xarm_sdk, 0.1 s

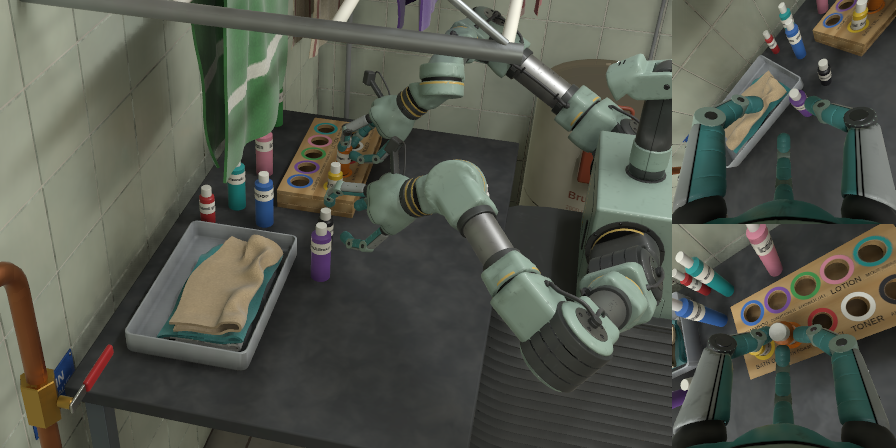R 560 -58 98, 68 -2 -73, -61 -57 -55, 19, tips 0 -20 146, 18 10 146, -10 4 143. L 492 265 171, 74 -36 -57, -43 -90 0, 54, tips 0 35 147, 30 -17 146, -30 -18 147. Base. Camera 225 1485 1027, 19 -80 -57, -97 -25 3
right.set_servo_cartesian([560.0, -58.4, 97.8, -142.9, -23.8, -63.7])
right.set_gripper_position(112)
right.move_thumb(0.0, -20.5, 146.0)
right.move_index(17.6, 10.3, 145.9)
right.move_middle(-10.3, 4.1, 143.0)
left.set_servo_cartesian([492.3, 264.8, 170.5, -180.0, -55.2, -25.8])
left.set_gripper_position(323)
left.move_thumb(0.0, 35.0, 147.1)
left.move_index(30.5, -17.4, 146.3)
left.move_middle(-30.1, -17.8, 147.0)
base.move(0.0, 0.0, 0.0)

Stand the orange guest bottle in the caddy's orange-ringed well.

right.set_servo_cartesian([561.6, -57.7, 93.2, -145.0, -23.6, -61.9])
right.set_gripper_position(22)
right.move_thumb(0.0, -13.5, 143.1)
right.move_index(11.4, 2.2, 141.9)
right.move_middle(-8.9, 3.8, 142.6)
left.set_servo_cartesian([492.4, 264.7, 170.5, -179.9, -55.2, -25.8])
left.set_gripper_position(324)
left.move_thumb(0.0, 34.3, 147.1)
left.move_index(30.6, -17.4, 146.3)
left.move_middle(-29.6, -17.8, 146.9)
base.move(-0.1, 0.1, 0.0)
